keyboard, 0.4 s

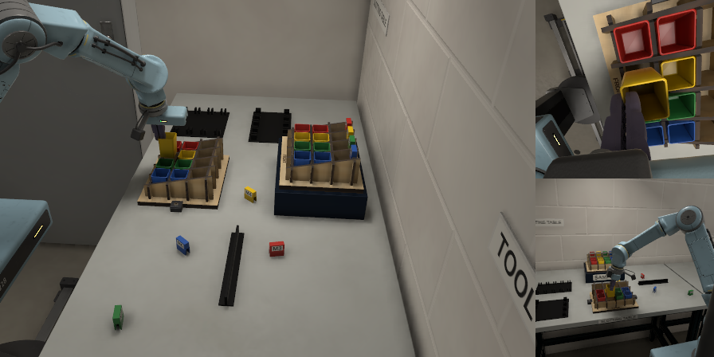R -267 610 1117, 2 97 25, 100 0 -6, 2. Base. Camera 731, 1 55 83, 100 -2 0

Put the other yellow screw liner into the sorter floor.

> a1 f24 w1 l1 x2
